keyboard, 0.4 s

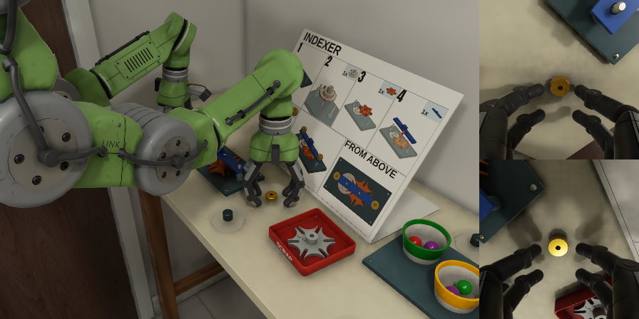R 58 544 665, -1 100 -9, 100 0 -2, 41, tips 18 -29 147, 18 29 147, -18 29 147, -18 -29 146. L -177 542 927, -13 99 4, -30 0 -95, 35, tips 18 26 147, 18 -26 147, -18 -26 146, -18 26 146. Base. Camera 569, -1 56 83, 100 1 0

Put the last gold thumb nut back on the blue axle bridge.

R> f6 x16 thumb 0 4 0 index 0 -4 0 middle 0 -4 0 ring 0 4 0 L> f6 s1
